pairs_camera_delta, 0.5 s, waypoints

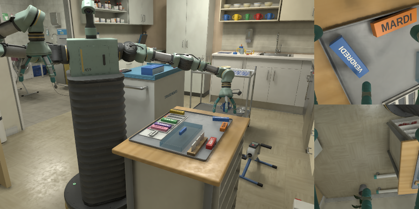R -487 -118 980, 0 95 31, 93 -12 35, 142, tips 0 -82 147, 71 41 147, -71 41 147. L 435 42 1473, -6 100 -4, -18 -6 -98, 134, tips 0 75 146, 65 -38 146, -65 -38 147. Base. Camera 584, 0 -95 -31

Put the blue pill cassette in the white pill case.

R: position x=+0 y=+0 z=+0 rotation rx=+0.0 ry=+0.0 rz=-0.1 | L: position x=-19 y=+23 z=+10 rotation rx=+0.0 ry=-0.4 rz=-0.1 grip=+1 index index_x=+0 index_y=+0 index_z=+0 middle middle_x=+0 middle_y=+0 middle_z=+0 | base forward=+0 left=+0 turn_left=+0.0
